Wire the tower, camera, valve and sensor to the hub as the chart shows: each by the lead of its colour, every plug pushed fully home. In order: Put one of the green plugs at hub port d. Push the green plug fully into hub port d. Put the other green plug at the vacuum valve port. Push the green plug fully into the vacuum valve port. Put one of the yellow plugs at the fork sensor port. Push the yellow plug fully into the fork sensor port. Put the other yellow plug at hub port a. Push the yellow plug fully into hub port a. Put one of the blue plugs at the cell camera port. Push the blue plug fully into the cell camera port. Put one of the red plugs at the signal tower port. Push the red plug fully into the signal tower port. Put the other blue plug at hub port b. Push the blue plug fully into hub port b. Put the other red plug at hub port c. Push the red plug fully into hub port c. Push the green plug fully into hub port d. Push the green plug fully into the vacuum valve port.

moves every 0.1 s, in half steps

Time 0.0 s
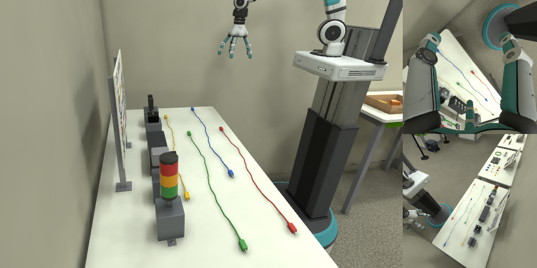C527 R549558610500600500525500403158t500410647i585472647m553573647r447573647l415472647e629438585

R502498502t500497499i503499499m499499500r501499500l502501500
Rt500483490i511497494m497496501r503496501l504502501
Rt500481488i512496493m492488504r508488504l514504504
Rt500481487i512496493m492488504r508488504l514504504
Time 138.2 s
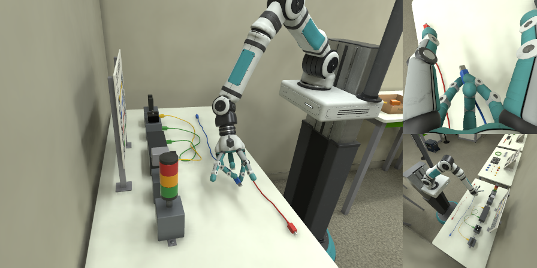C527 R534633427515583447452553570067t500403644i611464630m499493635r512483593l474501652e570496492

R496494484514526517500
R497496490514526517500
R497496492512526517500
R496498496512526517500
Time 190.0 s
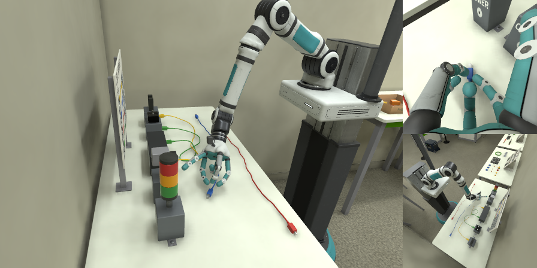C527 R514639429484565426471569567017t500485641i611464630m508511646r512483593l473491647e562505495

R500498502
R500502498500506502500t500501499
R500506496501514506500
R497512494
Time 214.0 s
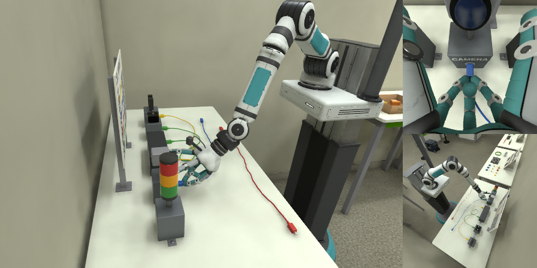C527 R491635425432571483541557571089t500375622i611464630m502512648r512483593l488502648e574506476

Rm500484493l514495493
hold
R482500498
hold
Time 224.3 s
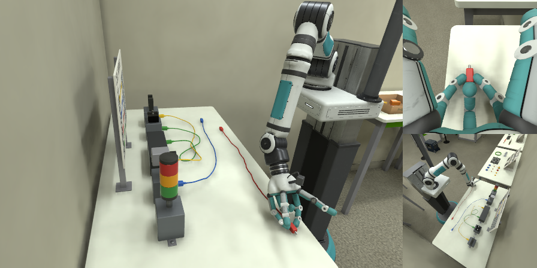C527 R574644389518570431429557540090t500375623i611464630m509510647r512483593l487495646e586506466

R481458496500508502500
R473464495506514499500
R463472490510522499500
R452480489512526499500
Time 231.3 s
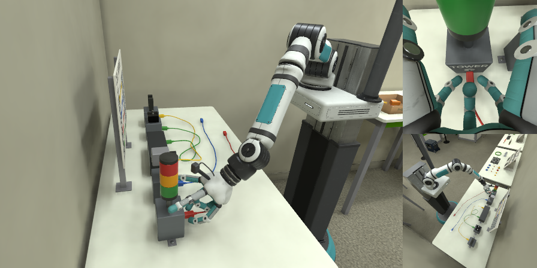C527 R497636388432572485545557569097t500376623i611464630m515519646r512483593l476493646e582521460

R521504508500496502500t500499499
R521504508500496502500t500496496
R521504508500496502500
R517502508500496502500t500498498
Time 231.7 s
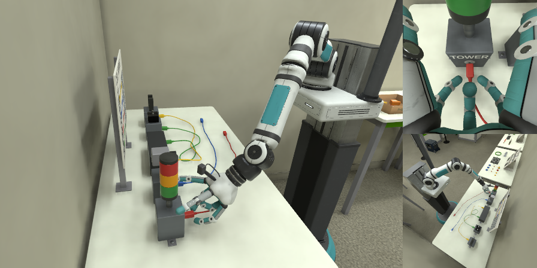C527 R501637389432571483542557571096t500377625i611464630m515519646r512483593l476493646e584520460

hold
R504498504
hold
hold
Rm496495500l506501500
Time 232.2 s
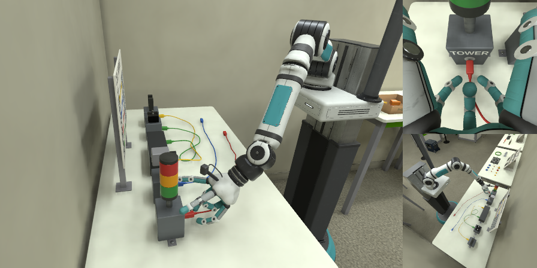C527 R502637389432571483541557571098t500375622i611464630m515519646r512483593l476493646e584519460

hold
Rl506502500
Rm496495500l506502500
Rm496495500l506502500
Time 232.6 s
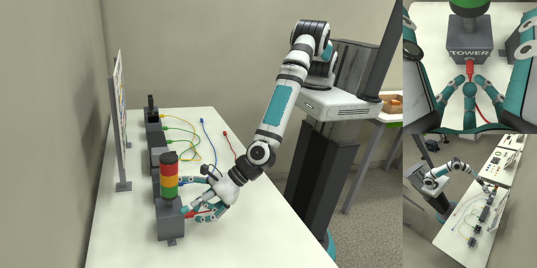C527 R502637389432571483541557571093t500375622i611464630m510514647r512483593l483495647e584519460

Rl506502500
Rm496495499l506502499
Rm497495499l506502499
Rm496495499l506502499
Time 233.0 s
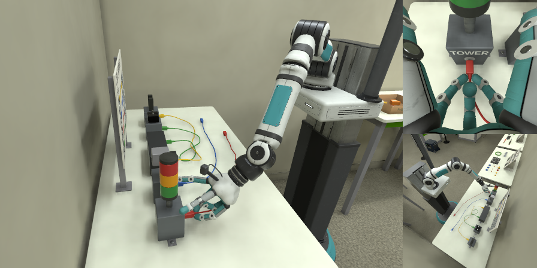C527 R502637389432571483541557571089t500375622i611464630m506509646r512483593l490497646e584519460

Rm496495499l505502499
Rl506502498
Rm496494498l507503497
Rm494493496l508503496
R498498502m493491494l509504495
R496498502m492490493l511504493
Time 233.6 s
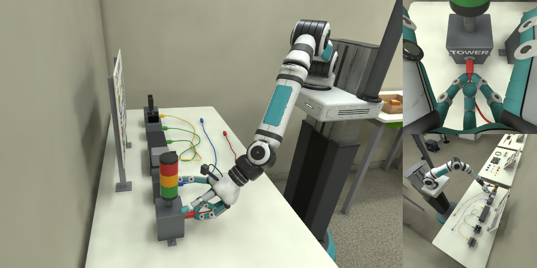C527 R503637389432571483541557571088t500375622i611464630m506508648r512483593l491497647e584519460

R494496501
R494496501
R492496501
R490496501
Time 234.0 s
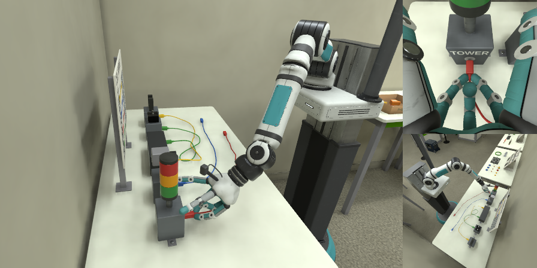C527 R502637389432571483541557571088t500375622i611464630m505508648r512483593l490498647e584519460

R490496501m499496497l505501497
R490496499m500495497l509501495
R488494499m501494496l512501493
R488494499m499489494l513499493
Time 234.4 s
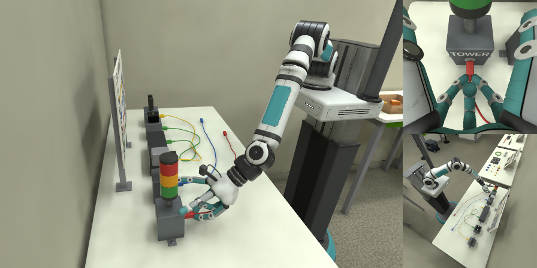C527 R502637389432571483541556572089t500375622i611464630m505510647r512483593l490499647e584520460

R486494502m498486493l513497494
R486494502m500487494l513495494
R486494502
R486492500
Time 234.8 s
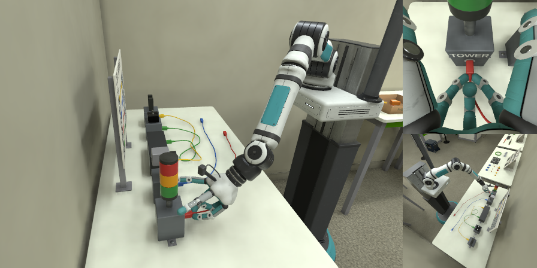C527 R501637389432571483541556572088t500375622i611464630m507507646r512483593l492497646e583520460

R484492500
R482492500
R480490498
R480490498m496496498l503502498
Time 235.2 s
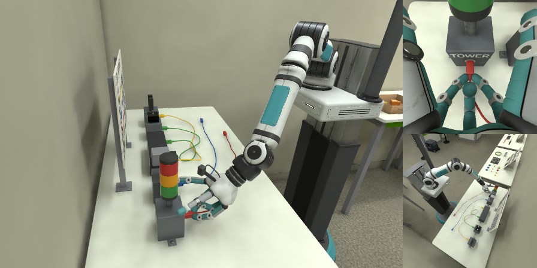C527 R501637389432572483541556572088t500375622i611464630m507508646r512483593l491497646e583520460

Rm495496499l506502498
Rl508501497
Rm501492499l510496497
Rm502487496l513494495
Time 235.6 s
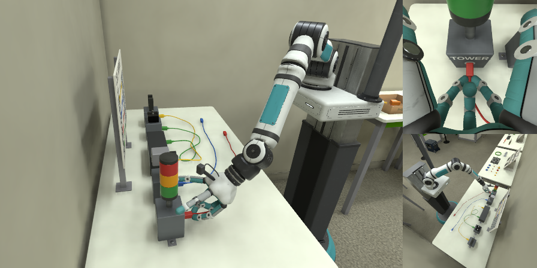C527 R500637389432571483541556572090t500375622i611464630m503512648r512483593l488501648e583520460

Rm501485494l514495493
R488498501
R490496501
R492494501
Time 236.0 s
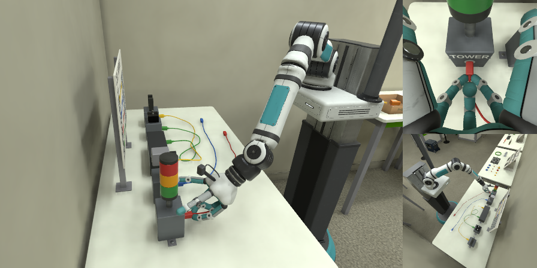C527 R501637389432572483541556572088t500375622i611464630m504509647r512483593l490498647e583520460

R494494503
R496494502
R498494504
R500494504
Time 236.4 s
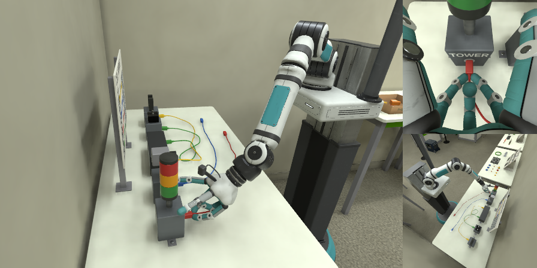C527 R501638389432571483541556572087t500375622i611464630m506506647r512483593l491495647e583520460

R502494504m497498497l505503497
R504494504m495498496l507506496
R506494503m493498496l507508496
Rm491495494l507508495
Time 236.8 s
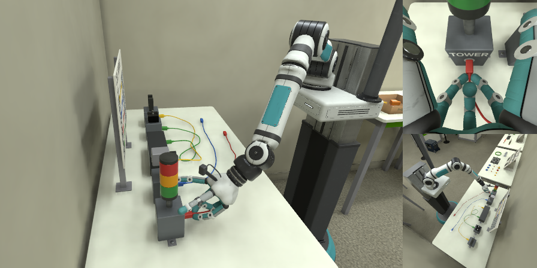C527 R502637389432571483541557571088t500375622i611464630m506507646r512483593l491496647e584519460

Rm490493493l508509494
Rm490494494l510509493
hold
Rm504505500l494498500
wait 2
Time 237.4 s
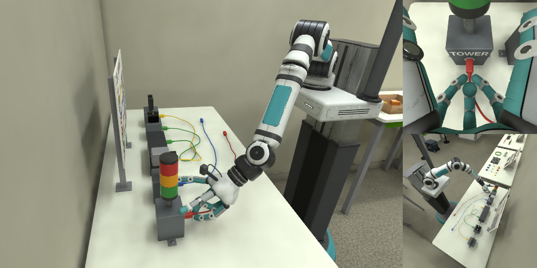C527 R502637389432571483541557571090t500375622i611464630m507511646r512483593l487496647e584519460

Rm504505500l495498500
Rm504505500l495498500
Rl495498500
Rm505506501l495498500
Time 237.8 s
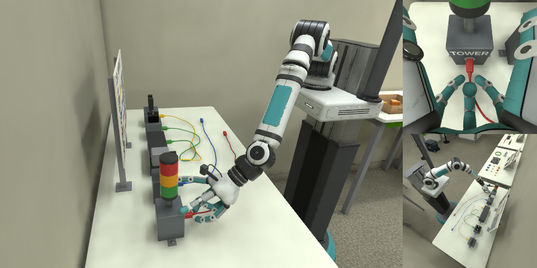C527 R502637389432571483541557571094t500375622i611464630m511516646r512483593l481494647e584519460

Rl495498500
hold
hold
R517476508500498500500
